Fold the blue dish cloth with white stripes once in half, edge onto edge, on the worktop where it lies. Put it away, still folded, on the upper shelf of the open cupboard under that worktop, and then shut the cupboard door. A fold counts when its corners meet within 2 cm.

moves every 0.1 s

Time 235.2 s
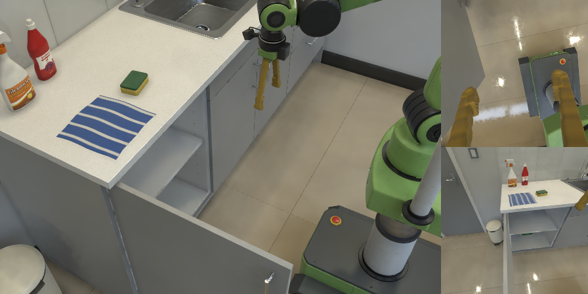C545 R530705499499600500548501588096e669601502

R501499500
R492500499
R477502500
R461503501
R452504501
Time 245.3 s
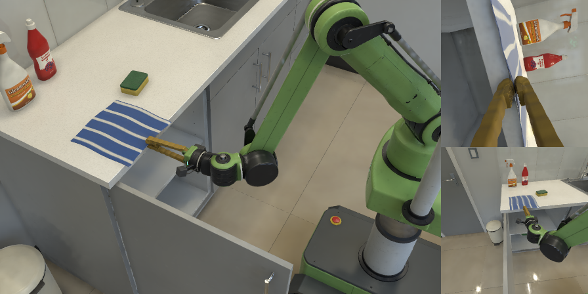C545 R442749501412507548494400503001e569636482

R500500498
hold
hold
hold
hold
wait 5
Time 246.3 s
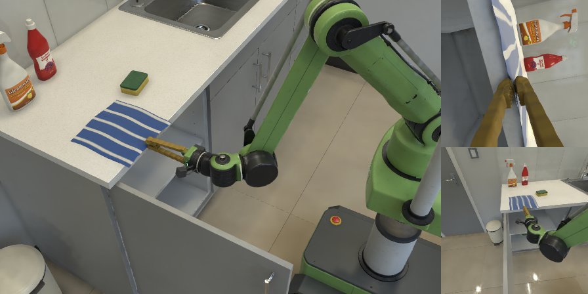C545 R442749500412507548494400503001e568636482

R500498500495500492500
R500498501490500483500
R500496501487500478500
R499497500487500475500
R500496499485500473500
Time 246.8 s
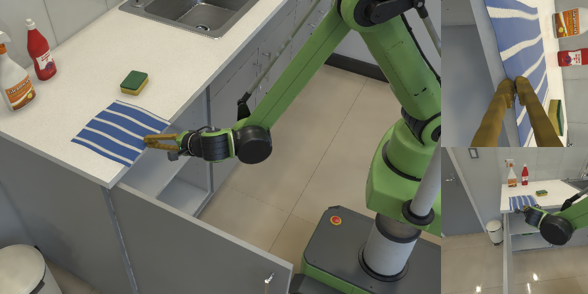C545 R441749501420539545466408519001e583624487

R501496498484499472500
R501496499483499472500
R499496499483499471500
R498497500483500471500
R498497500483500471500
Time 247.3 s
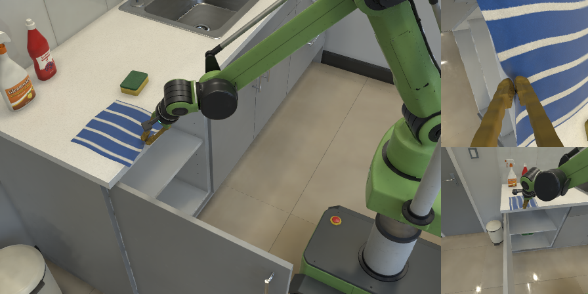C545 R440747501458588524423452542001e590618494

R499496500483500471500
R499496501483500471500
R498496501484500472500
R497496502484500473500
R497496502485500475500
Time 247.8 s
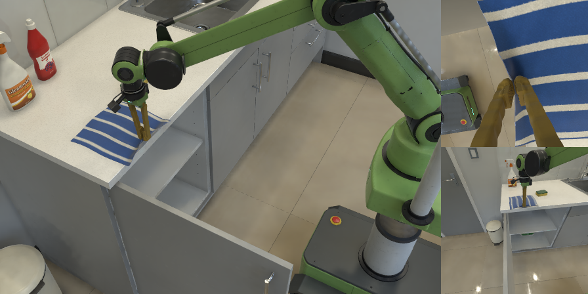C545 R439745502503600499412503548001e571632501

R497497502486500476500
R495498503489500480500
R491499505493500487500
R488498507496500493500
R486498508
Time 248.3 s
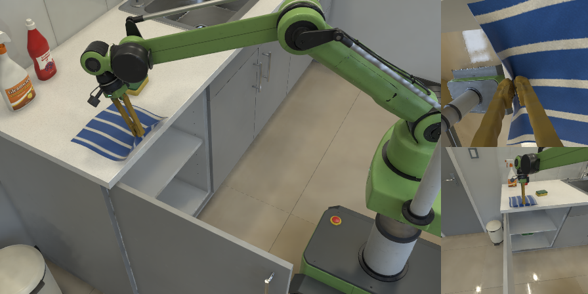C545 R434744505533593482419538544001e553652507

R484498510500500500500
R482498511501500502500
R479498511502500504500
R476497513504500507500
R473497515506500510500
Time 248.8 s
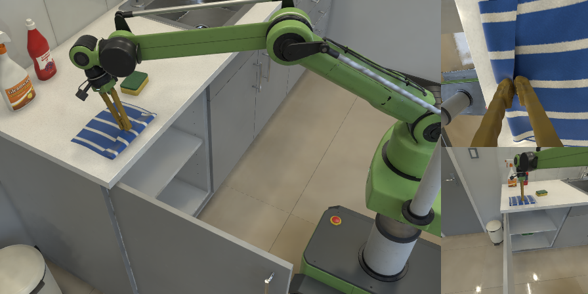C545 R422743511527595485416531545001e547662509

R471496516507500512500
R469497517507500514500
R468498517507500514500
R470500517507500512500
R472503515506500510500
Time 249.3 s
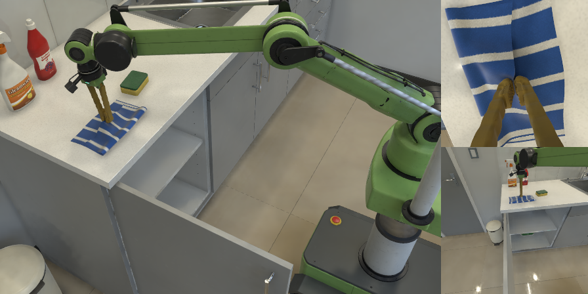C545 R406743520507600497412508548001e545665510

R478505512505500509500
R483506509
R489506505
hold
hold
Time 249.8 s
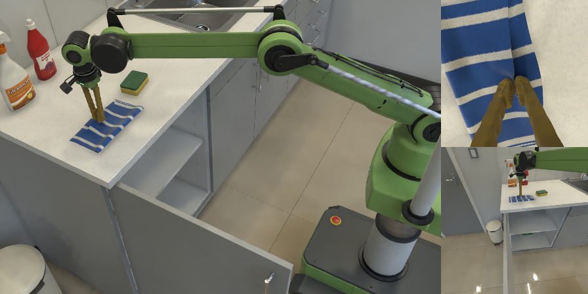C545 R399746524501600500412501548001e542671511

hold
hold
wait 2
R500499500
hold
hold
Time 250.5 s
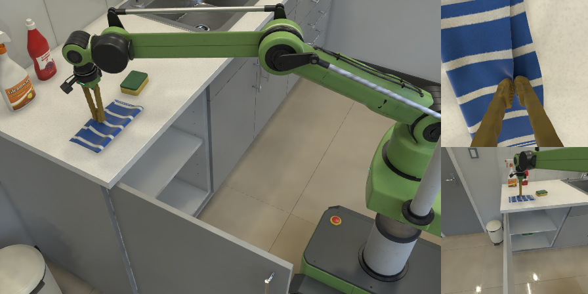C545 R399746524501600500412501548001e542671511

hold
hold
hold
hold
hold
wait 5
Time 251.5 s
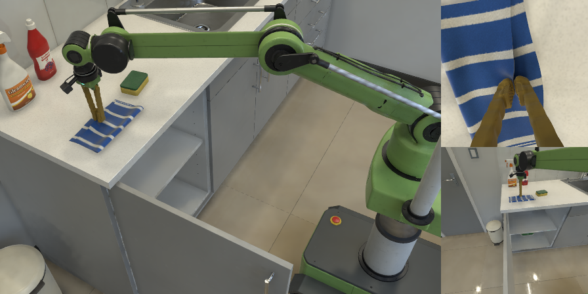C545 R399746524501600500412501548001e542671511

hold
hold
hold
hold
hold
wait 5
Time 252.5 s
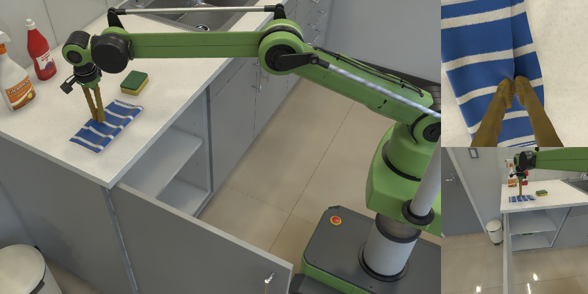C545 R399746524501600500412501548001e542671511

hold
hold
hold
hold
hold
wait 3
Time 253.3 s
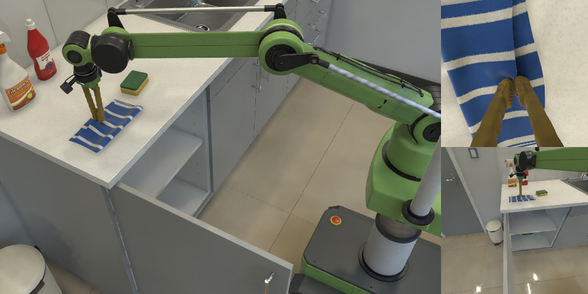C545 R399746524500600500412501548001e542671511

hold
hold
hold
hold
hold
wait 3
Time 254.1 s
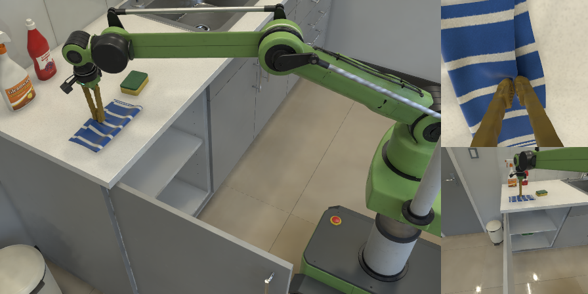C545 R399746524501600500412501548001e542671511

hold
hold
hold
hold
hold
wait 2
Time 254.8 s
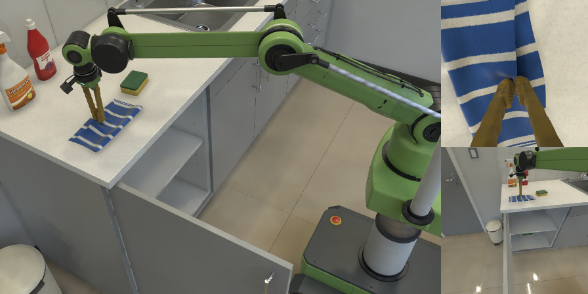C545 R399746524501600500412501548001e542671511

hold
hold
hold
hold
hold
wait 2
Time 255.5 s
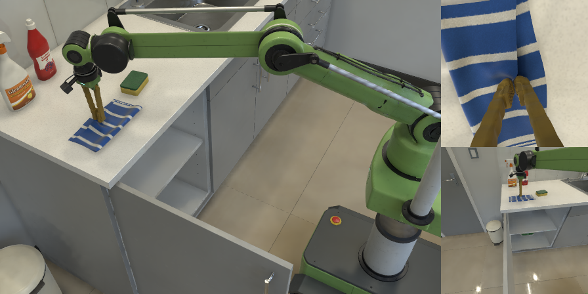C545 R399746524501600500412501548001e542671511

hold
R498498501
R496499502
R495499502
R496499502
hold
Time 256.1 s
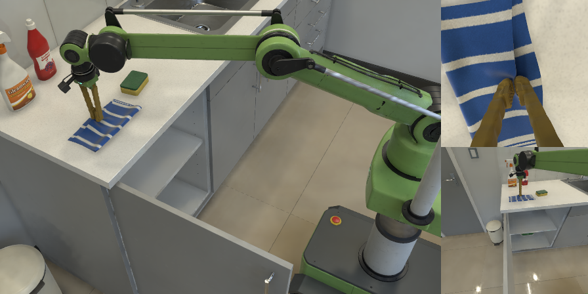C545 R397746525501600500412501548001e540675511

hold
hold
hold
hold
hold
R499498500
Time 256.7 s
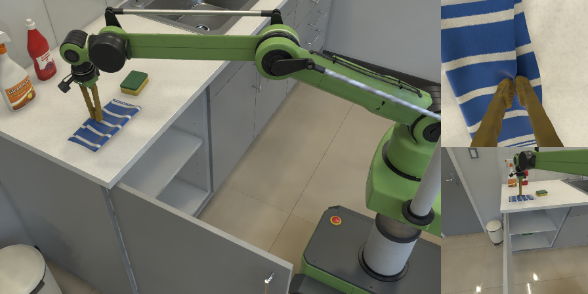C545 R397746525501600500412501548001e540675511

hold
hold
hold
hold
hold
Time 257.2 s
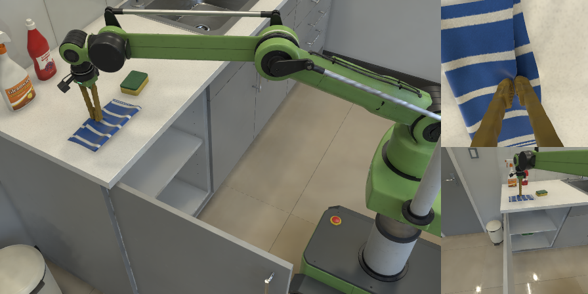C545 R397746525501600500412501548001e540676511

hold
hold
hold
R500498499500500501540
R500497499500500501540
R500496500500500500540
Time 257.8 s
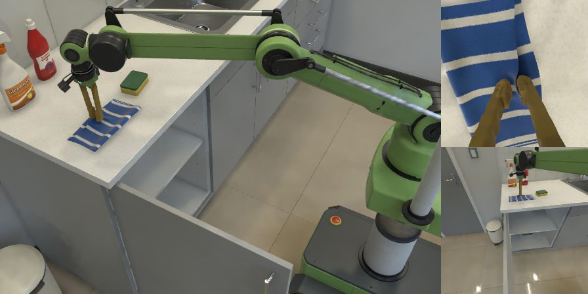C545 R397746525500600500412500548012e540675511

R500495500500500500536
R501494500
R501489499500501500511
R500480498500502501500
R501470497500504502500
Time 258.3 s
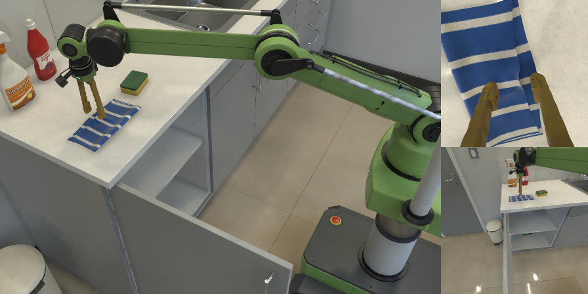C545 R397739525499600500413500550040e540675511

R501474494499508505500
R499489492499512506500
R500495491498514507500
R499495491498514508500
R499495489498519510500
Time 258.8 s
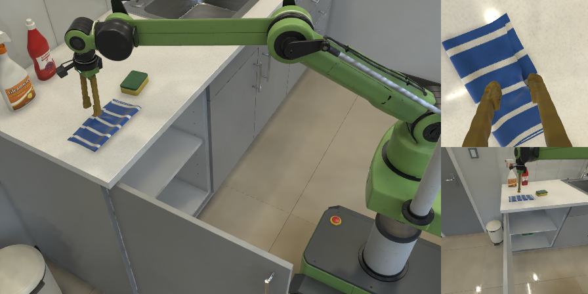C545 R397734521487599498427492568036e547661510

R500495484497525513500
R501495481496529515500
R501495482496530515500
R501495482496530515500
R501495482496530515500
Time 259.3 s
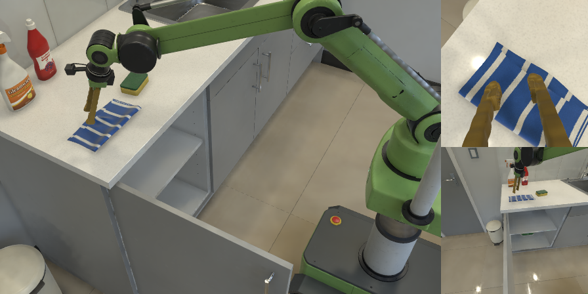C545 R397733512462592504476485596036e561642504

R502494482496531515500
R501495482496531515500
R501496483496531515500
R502495483496530515500
R502495485497527514500
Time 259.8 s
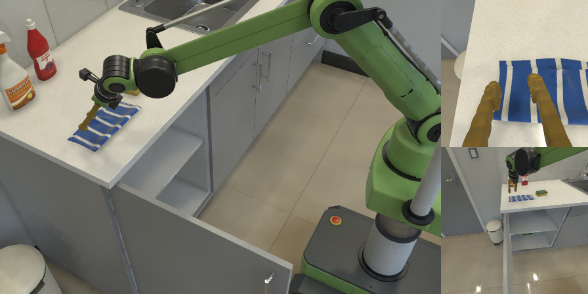C545 R397731503446581523533495594036e569634496

R502496488498522511500
R501497492498513507500
hold
R501498500500501500500
hold
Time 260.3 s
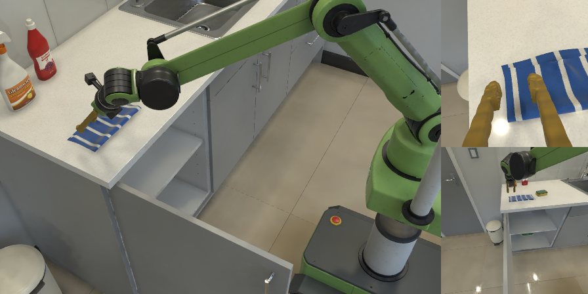C545 R397730500444577531548500588036e570634492

R501499499
R498508502
R493521506
R490528508
R492525507
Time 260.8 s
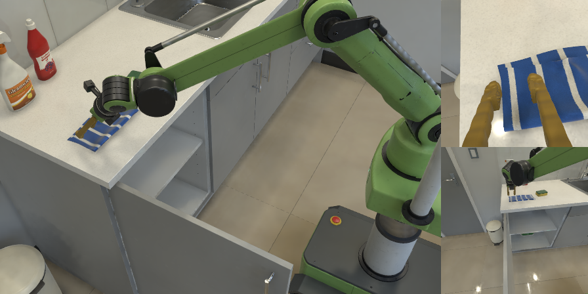C545 R394739503444577531548500588036e565638493

R496520504
R498517502
R500514500
R501513500
R501509500
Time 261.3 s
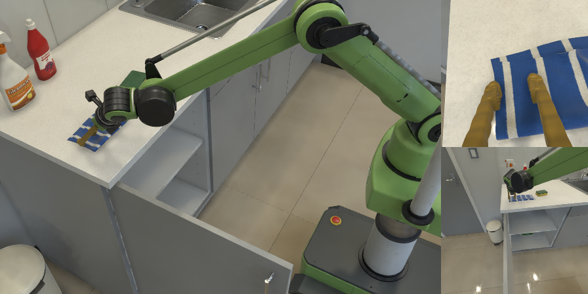C545 R393747504443576531548500588036e561642493

hold
hold
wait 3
R500503500500500500490
R500503500500500500490
R500504500501500499490
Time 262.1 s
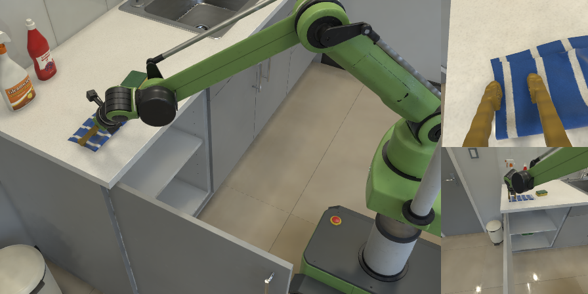C545 R393747504443576530548501588032e562642493

R499504499501501499490
R499504499500501499490
R500504500500500499490
R500504501500500500491
R500504500500500500493
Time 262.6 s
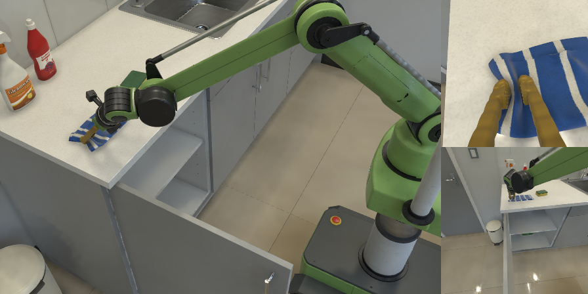C545 R393747504443577531548500588012e561642493

R499504500500500499495
hold
hold
hold
hold
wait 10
